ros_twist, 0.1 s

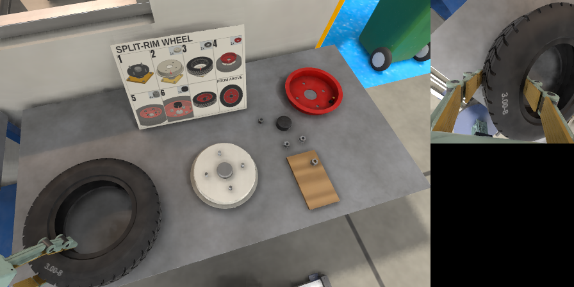R 647 325 885, 11 -25 -96, 40 -88 27, 92. Base. Camera 450 -39 1575, 35 -23 -91, -52 -85 1

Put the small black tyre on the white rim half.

twist: {linear: {x: 0.000, y: 0.000, z: 0.000}, angular: {x: 0.00, y: 0.00, z: 0.00}}
gripper: {position: 0.050}
cmd_vel: {linear: {x: 0.000, y: 0.000}, angular: {z: 0.00}}
